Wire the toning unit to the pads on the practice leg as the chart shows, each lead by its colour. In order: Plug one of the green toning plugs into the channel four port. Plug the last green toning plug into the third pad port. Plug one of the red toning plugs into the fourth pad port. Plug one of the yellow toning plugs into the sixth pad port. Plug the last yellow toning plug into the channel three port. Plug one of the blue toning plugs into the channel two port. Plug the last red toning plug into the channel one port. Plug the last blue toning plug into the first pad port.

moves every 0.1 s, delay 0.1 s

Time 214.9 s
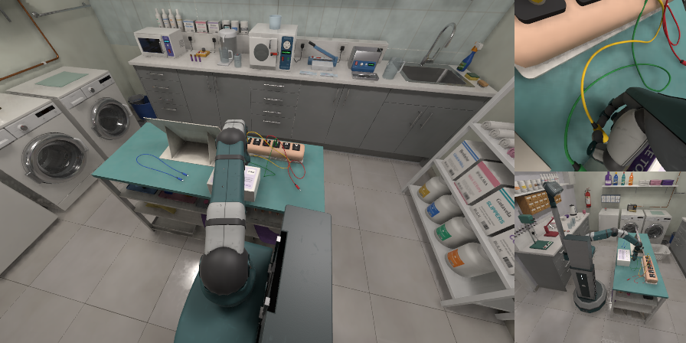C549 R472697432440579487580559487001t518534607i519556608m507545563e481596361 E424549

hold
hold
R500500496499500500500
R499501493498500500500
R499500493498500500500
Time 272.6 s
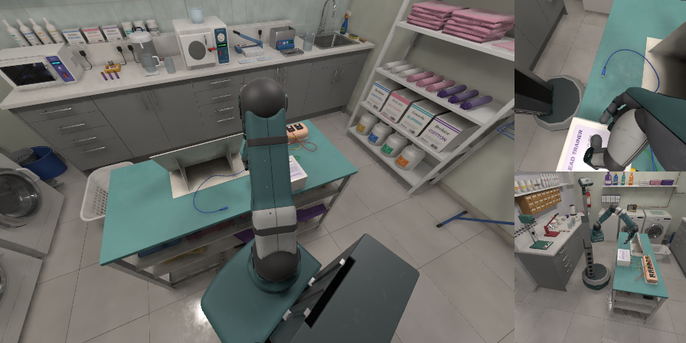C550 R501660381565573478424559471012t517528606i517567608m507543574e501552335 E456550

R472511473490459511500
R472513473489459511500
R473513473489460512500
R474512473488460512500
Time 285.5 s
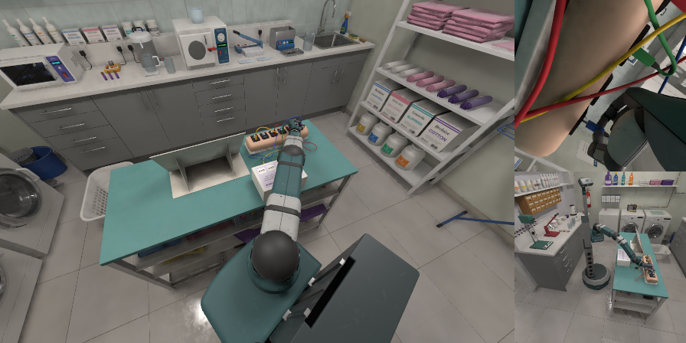C550 R571676492576514563438486577000t517535606i519555608m507545563e532622364 E456550

R500504499
hold
R500500501
hold
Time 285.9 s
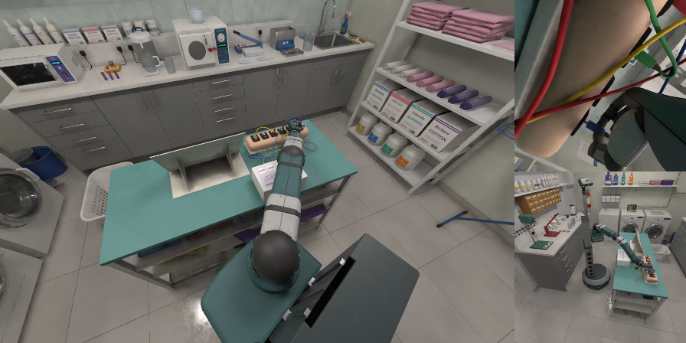C550 R571677492576514563438486577000t517535606i519555608m507545563e532623364 E456550

R500500500
hold
hold
hold
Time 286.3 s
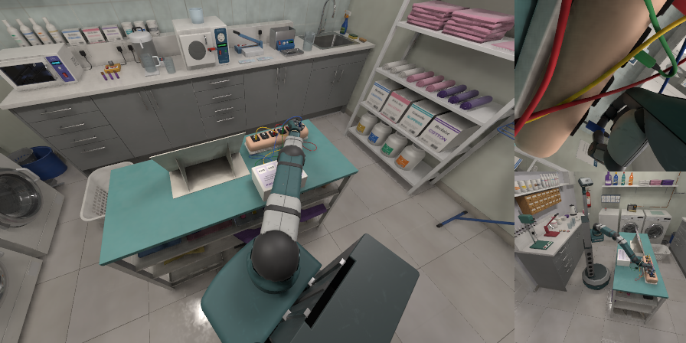C550 R570676492576514563438486577000t517535606i519555608m507545563e532622364 E456550

Rt502511495i502490494
R499501501t503513493i503488492
R499502501
R499503501
R500504501
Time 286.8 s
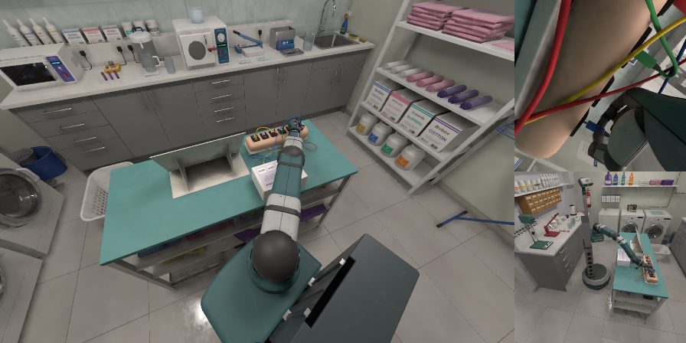C550 R570677493576514563438486577000t517535606i519555608m507545563e531623364 E456550

R500505501
R501504500
R500504500
R500505500
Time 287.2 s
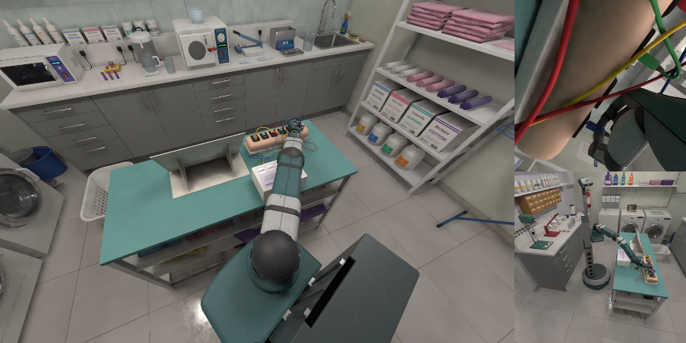C550 R571677493576514563438486577000t517535606i519555608m507545563e531625364 E456550

R499507500
R500507500
R500508500
R500508500
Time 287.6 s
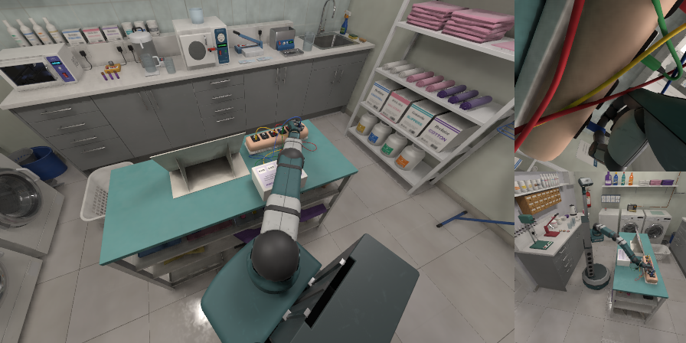C550 R570678493576513563438486577000t516535606i519555608m507545563e531626364 E456550

hold
R500507500
hold
hold
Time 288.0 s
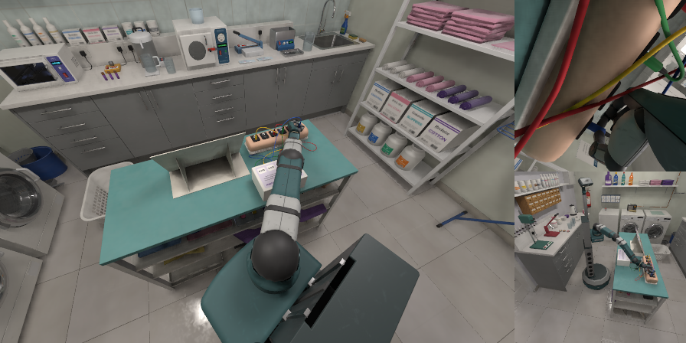C550 R570679493576514563438486577000t516535606i519555608m507545563e531627364 E456550

hold
Rt505513493i503487492
R500505500
R500506499
Rt504514493
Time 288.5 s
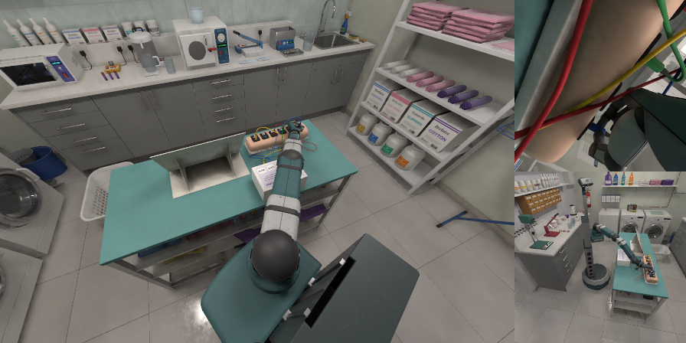C550 R571679493576513563438486577000t516535606i519555608m507545563e531627364 E456550

hold
R499506499
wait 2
R499506500t505514492i503486491
R500507500t505515492
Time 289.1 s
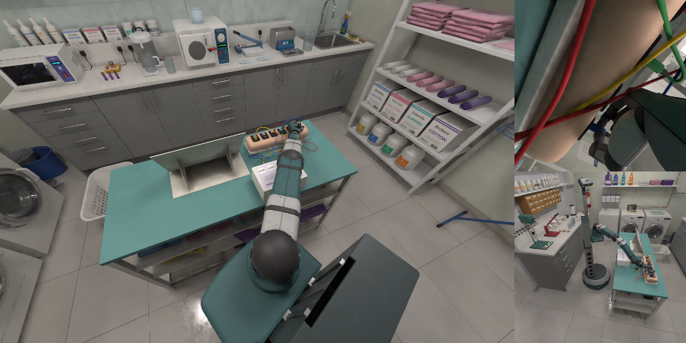C550 R570679493576513563438486577000t516536606i519555608m507545563e531627364 E456550

R500508500
R500509500
hold
R499510500
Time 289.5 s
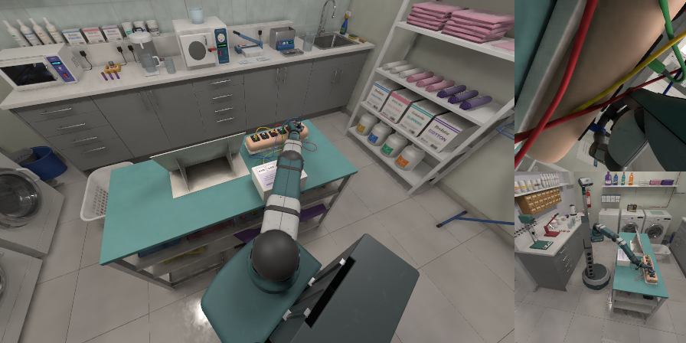C550 R571679493576513563438486577000t515536606i519555608m507545563e531628364 E456550

hold
R500501501500500500500
R500501500
R500502500500500500500
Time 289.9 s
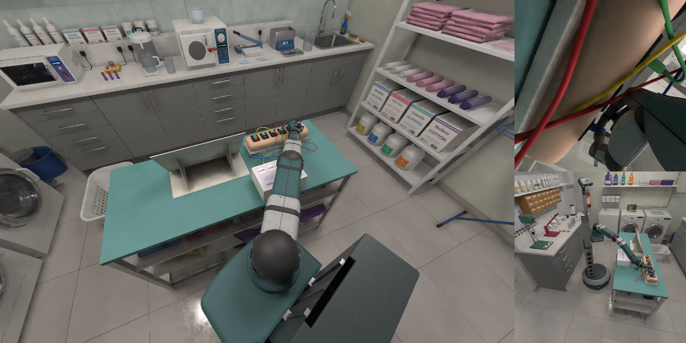C550 R570679493576513563438486577000t516536606i519555608m507545563e531627364 E456550

R500502500
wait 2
R500501499t505514493i503487492
Rt502506497i501494496
Rt500499500i501500500
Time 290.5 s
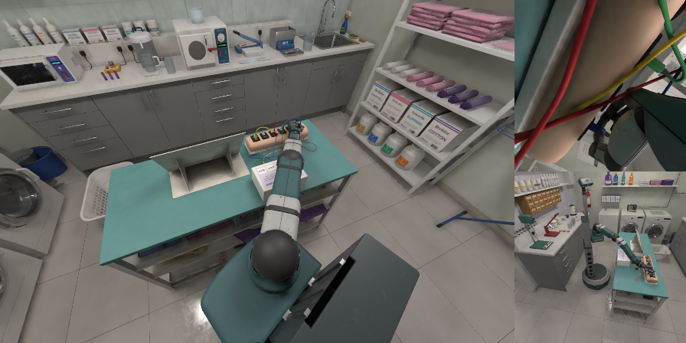C550 R570679493576514563438486577000t516535606i519555608m507545563e531627364 E456550

Rt500497501i500502500
Rt500496501i500504500
R500500500t501493501i499509499m500499504
Rt501494500i499508499m500499507
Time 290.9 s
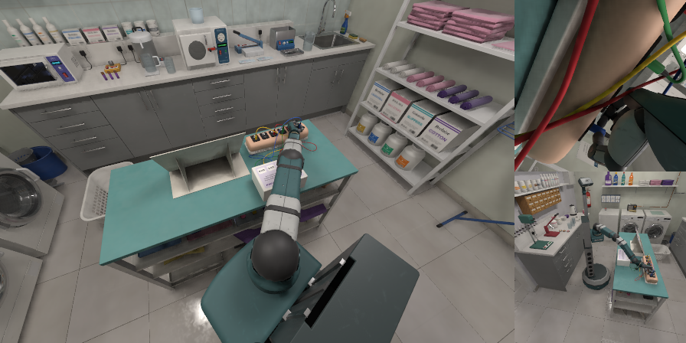C550 R570680492576514563438486577005t516532607i519559608m507544563e531627363 E456550

Rt501499499i499504499m500499507
Rm499500506
Rm499500504
Rt501501500
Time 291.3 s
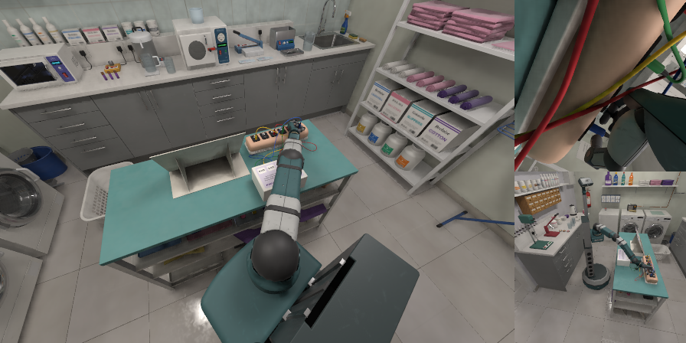C550 R570679492576514563438486577010t517529606i518565607m506543573e531627364 E456550

R501499500m500500502
hold
hold
hold
R495495495
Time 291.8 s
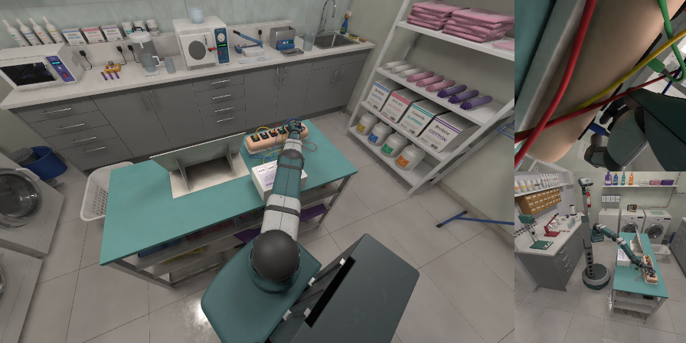C550 R571679493576513563438486577009t518529606i518565607m506543574e531627363 E456550

R491489489499499500500
R497482480499500500500
R508477471498502501500
R513472465496503505500
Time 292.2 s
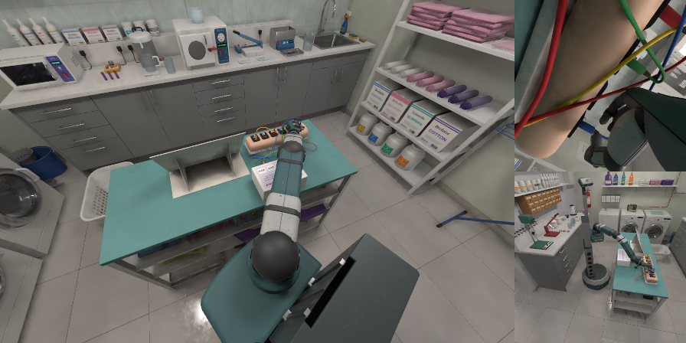C550 R570673485576515563439486578009t518529606i518565607m506543574e532609363 E456550

R511469462494503510500
R503469465492504516500
R497471470490504521500
R494472475489505524500
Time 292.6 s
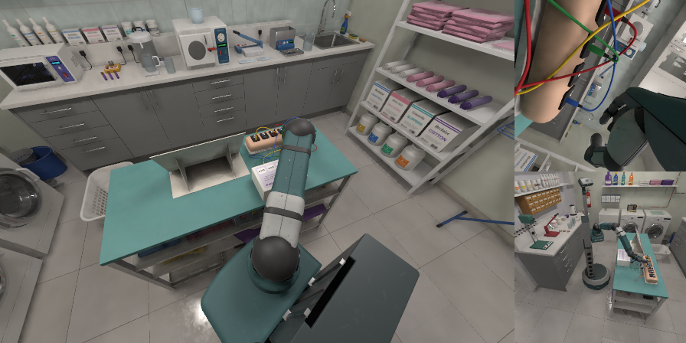C550 R571663473575532558444484581009t518529606i518565607m506543574e532583356 E456550

R493473477489506525500
R492473478489507525500
R491473479489508524500
R490474479489509523500
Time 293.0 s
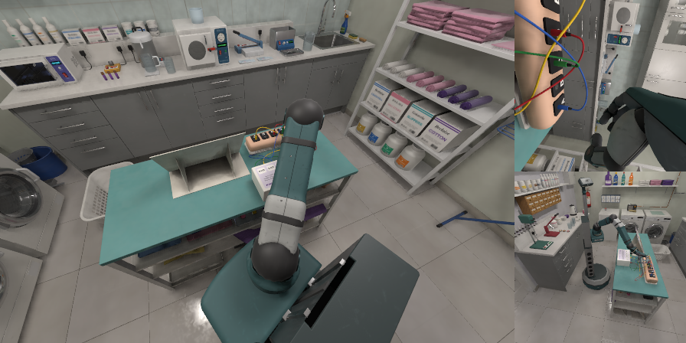C550 R566652462561566543460479589009t518529606i518565607m506543574e530566347 E456550

R488475479489510523500
R488476479489511523500
R488477479489512522500
R490478482489512520500
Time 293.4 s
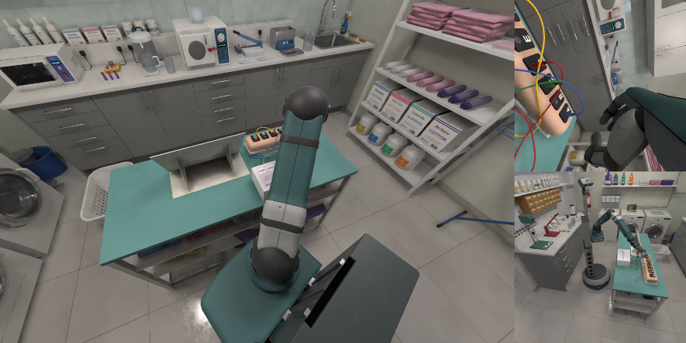C550 R560643452542588524480483597009t518529606i518565607m506543574e527556338 E456550

R490479485490512517500
R492483488492510514500
R494488491494508510500
R497494495496504505500
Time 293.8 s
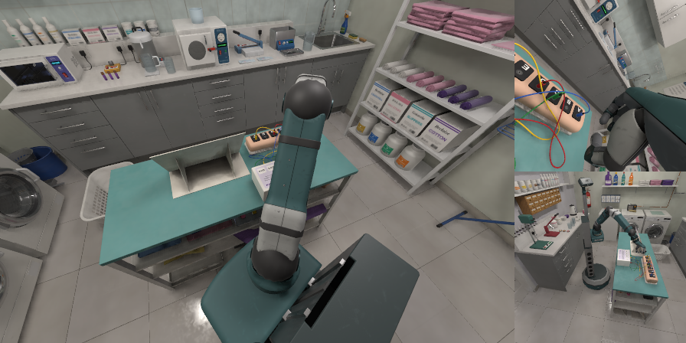C550 R557636447527596510496491600009t518529606i518565607m506543574e526552335 E456550

R499497498498501502500
hold
hold
hold
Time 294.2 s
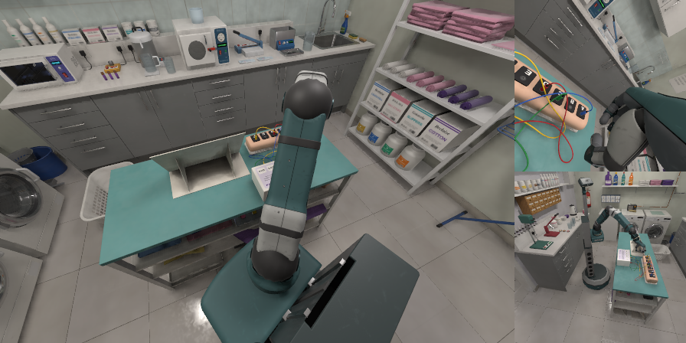C550 R556635446524597507498493600009t518529606i518565607m506543574e526552334 E456550

hold
hold
hold
hold
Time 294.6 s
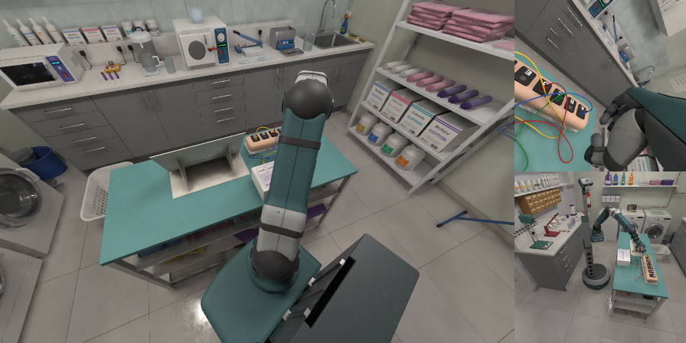C550 R556635446524597507498493600009t518529606i518565607m506543574e526552334 E456550

hold
hold
hold
hold
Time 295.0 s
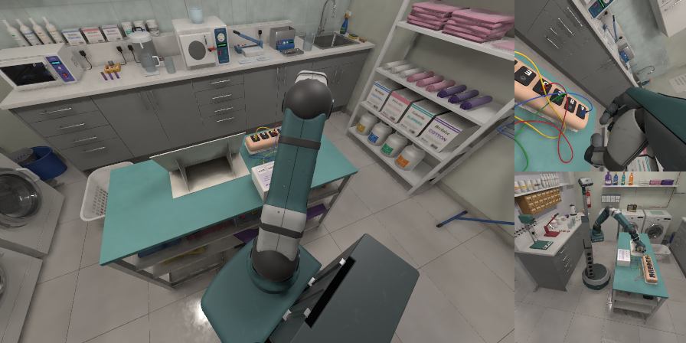C550 R556635446524597507498493600009t518529606i518565607m506543574e526552334 E456550

done
